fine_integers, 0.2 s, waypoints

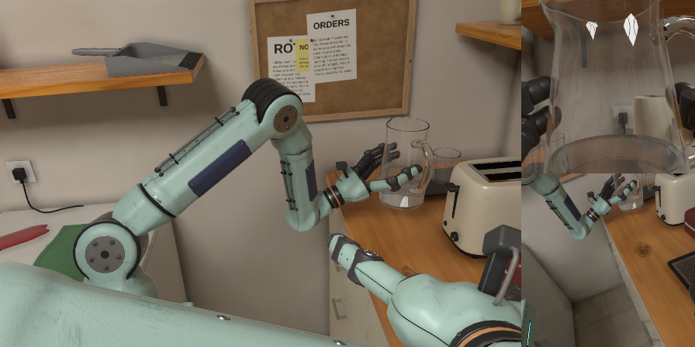R 515 -90 339, 13 92 -37, 91 -26 -33, 152, tips 0 -92 177, 15 90 178, -15 90 178. L 707 524 190, 91 11 41, 12 -99 0, 100, tips 0 65 176, 15 -56 178, -15 -58 178. Camera 356 -439 642, -1 90 -43, 100 -3 -8
51539,-9031,33941,-17732,-10458,-8687,15230,0,-9176,17672,1517,9013,17823,-1517,9013,17823,70713,52371,19013,-16529,-1033,-25472,9972,0,6549,17624,1517,-5579,17776,-1517,-5769,17787

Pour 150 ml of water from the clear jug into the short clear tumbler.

51458,-9083,33967,-17724,-10463,-8689,15230,0,-9174,17672,1517,9011,17824,-1517,9011,17824,72954,54123,19518,-17212,154,-26555,8488,0,2926,17290,1517,-2706,17408,-1517,-2837,17501
